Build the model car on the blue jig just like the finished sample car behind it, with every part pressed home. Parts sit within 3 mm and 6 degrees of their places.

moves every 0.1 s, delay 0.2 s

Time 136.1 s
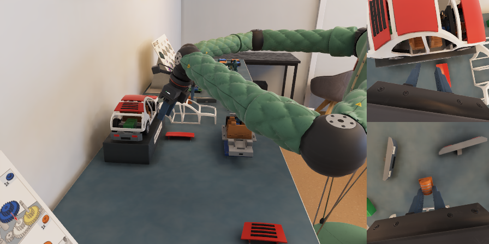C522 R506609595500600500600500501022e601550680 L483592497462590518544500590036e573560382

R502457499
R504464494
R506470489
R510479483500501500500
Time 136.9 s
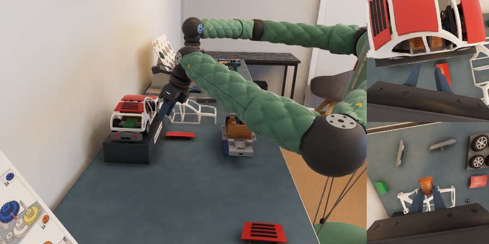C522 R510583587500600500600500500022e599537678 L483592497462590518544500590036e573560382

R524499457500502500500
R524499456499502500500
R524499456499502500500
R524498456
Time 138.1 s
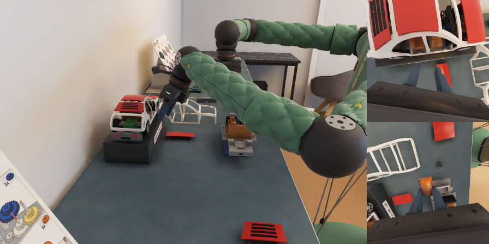C522 R539582531501600501600499493022e581535649 L483592497462590518544500590036e572560383

R514504476500501500500
R510507484
R508509489
R505511495
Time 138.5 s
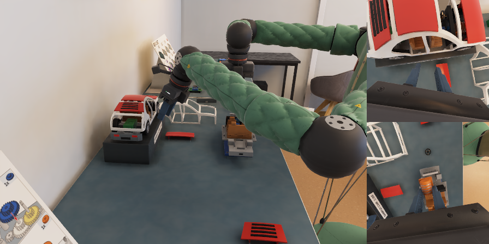C522 R547583517500600501600500491022e577535638 L483592497462590518544500590036e572560383

R504514497
R502517499
R502518499
R501517500
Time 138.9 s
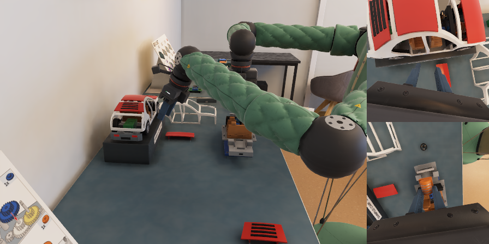C522 R549588513501600500600499491022e576538636 L483592497462590518544500590036e572560383

R501517501
R501515501
R502510501
R502504501
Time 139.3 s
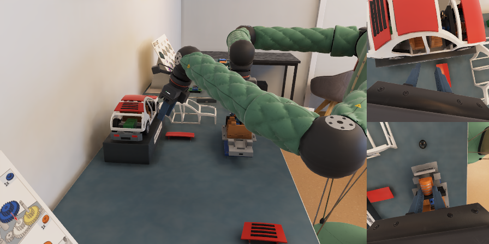C522 R548597513501600500600499491022e576542636 L483592497462590518544500590036e572560383

hold
R501499500
hold
R501499500500501500500
R502499501
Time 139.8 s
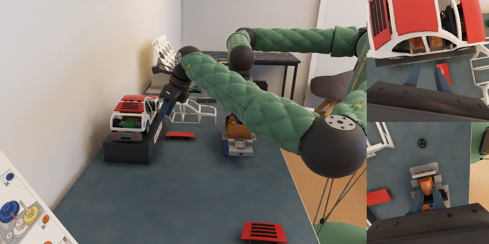C522 R549600513501600500600499491022e576544636 L483592497462590518544500590036e572560383

R503501501
R502502501
R502503501
R502503501
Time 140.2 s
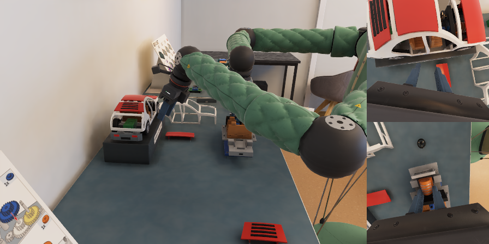C522 R549601513501600500600499490022e576544636 L483592497462590518544500590036e572560383

R502503500
R501503500
R502503500
R502504500
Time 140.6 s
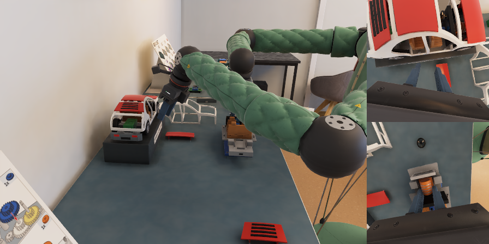C522 R549603513501600500600500490022e576545636 L483592497462590518544500590036e572560383

R502505501
hold
hold
R502504500
R502502500
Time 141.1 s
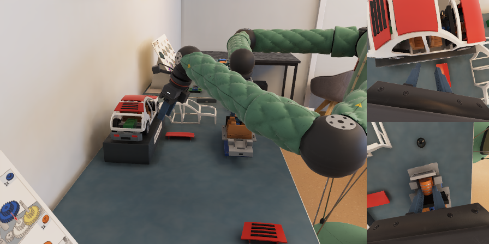C522 R549603513500600500600500490022e576546636 L483592497462590518544500590036e572560383

R502500500
R502499500
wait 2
R502499501500500500515
R502499500500500500508
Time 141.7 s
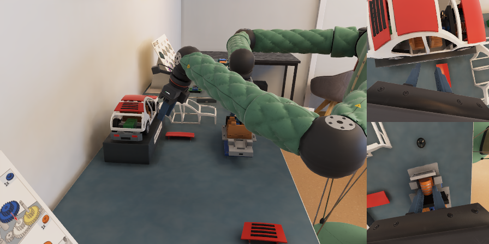C522 R549603513500600500600500490022e576546636 L483592497462590518544500590036e572560383

hold
hold
R501498501
hold
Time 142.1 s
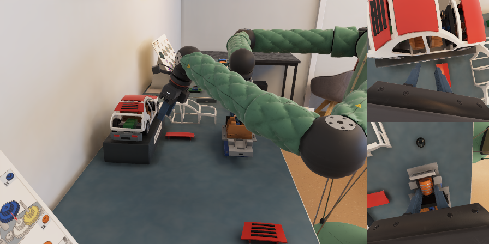C522 R549603513500600501600500490030e576546635 L483592497462590518544500590036e572560383

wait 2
R501494501
R501488501
R501481501
R502477501500500500503
R502477504
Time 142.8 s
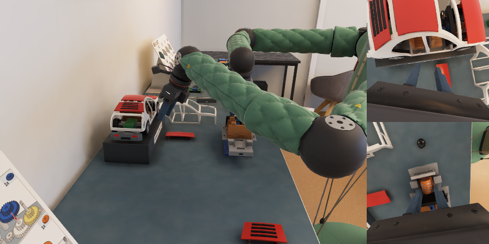C522 R549601513501600501600499490030e576544636 L483592497462590518544500590036e572560383

R503482509
R504489516499499500494
R505496523499498501492
R506502530500498501500e510502526
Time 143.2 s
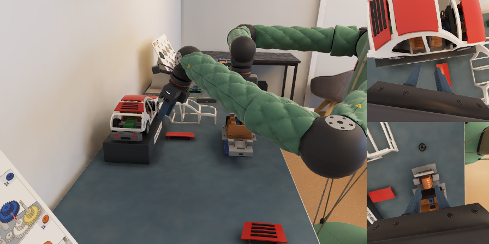C522 R550593515501600501600499490033e577540637 L483592497462590518544500590036e572560383

R507505535500498500500
R507507537500498500500
R507509535500498500497
R506509528500498500500
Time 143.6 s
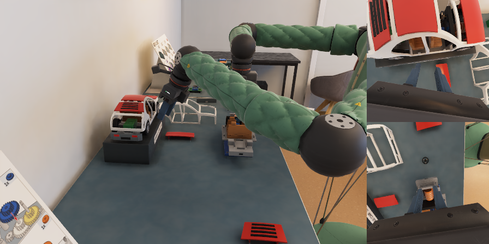C522 R551593527500600500600500493025e581540649 L483592498462590519544500590036e572560383

R505510519
R503512512
R503514508
R502515505500499500500
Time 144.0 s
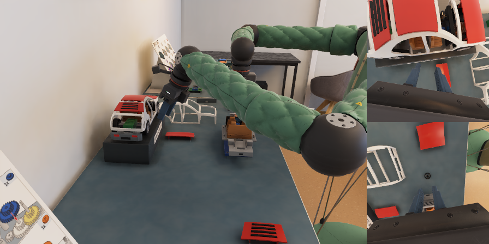C522 R553598539500600499600500496022e587543660 L483592497462590518544500590036e573560382

R502517503
R501519501
R501519500
R502518500
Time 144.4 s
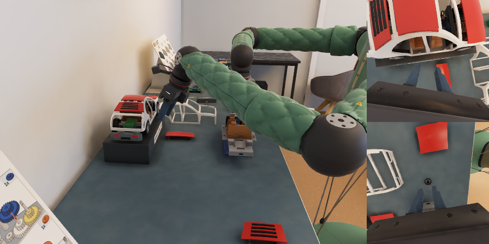C522 R554605541500600500600500497022e588547662 L483592497462590518544500590036e573560382

R502518500
R502515500
R501511501
R501505501
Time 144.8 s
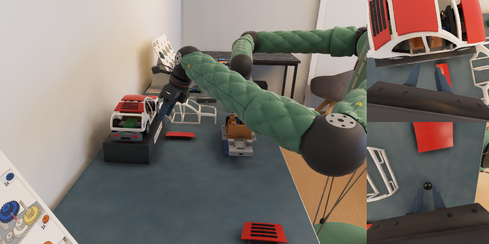C522 R554614541500600500600500497022e589552662 L483592497462590518544500590036e572560383

hold
hold
R501499500
R501500500500500500495
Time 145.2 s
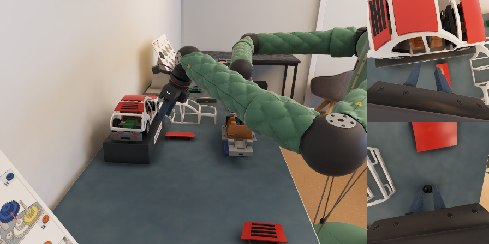C522 R554617541500600500600500497022e589554662 L483592497462590518544500590036e573560383

hold
R501499501500500500495
R501498501500500500495
hold
R502499500500500500495
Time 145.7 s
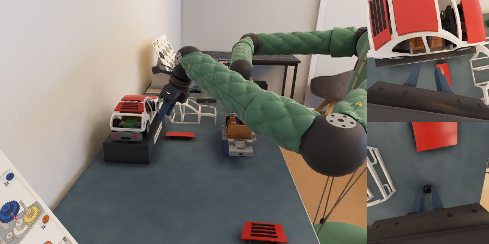C522 R554617541500600500600500497017e589554662 L483592497462590518544500590036e573560382

hold
R501499500500500500497
hold
R501498501
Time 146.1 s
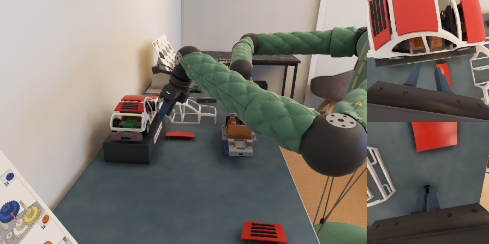C522 R554617541500600500600500497008e589554662 L483592497462590518544500590036e573560382

hold
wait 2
R501494500
R501489500
R502482500
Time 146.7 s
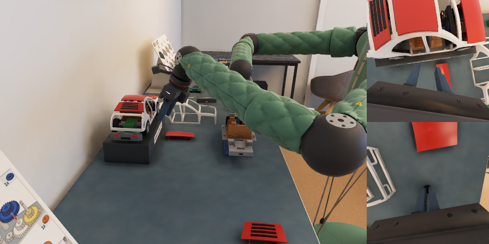C522 R554617541500600500600500497007e589554662 L483592497462590518544500590036e573560382

R502476501 L502498501500501500500
R501468501 L503497501500502499500
R501464499499499501500 L505495501501503499500
R500464497498497502500 L507493501502506499500
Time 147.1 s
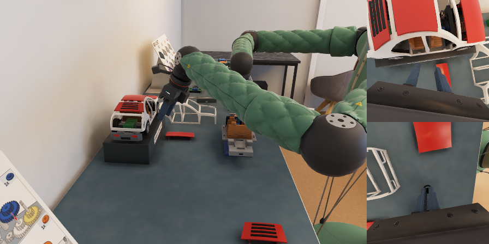C522 R554609541500600500600500497007e588550662 L483592498462591519545500589036e573560382

R499468495497495503500 L510492502502508499500
R497475492494492505500 L513491502502511498500
R495483489492490506500e502501503 L516489503503514498500e501501500
R495488488490489507500 L518486503504516498500
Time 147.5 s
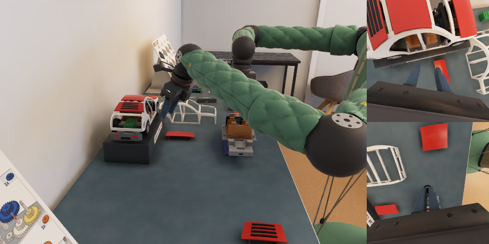C522 R553595539497600496600503502007e588543662 L486590498466591525553497585036e574559381

R495490487490488508500 L520485503505516497500
R495491487490487508500 L521485502505517497500
R496491487490487508500 L521485503504518497500
R496491487490488508500 L521485503504518497500
